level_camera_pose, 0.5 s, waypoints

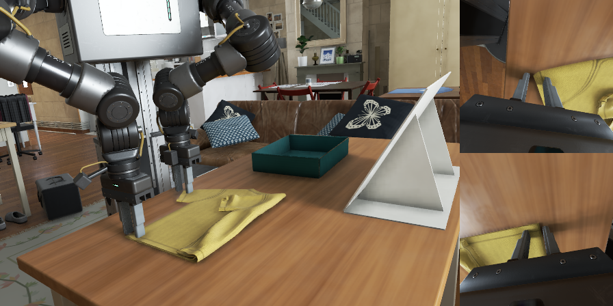R -232 324 695, 0 100 0, -80 1 59, 27. L -155 323 935, 0 100 0, 80 0 -59, 29. Base. Camera 338, -2 24 97, 100 8 0
R442581424500600500420501559027 L461581484500600500580500441029 B500500500

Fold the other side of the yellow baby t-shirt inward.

R443581423500600500420500559013 L462581483500600500580500441013
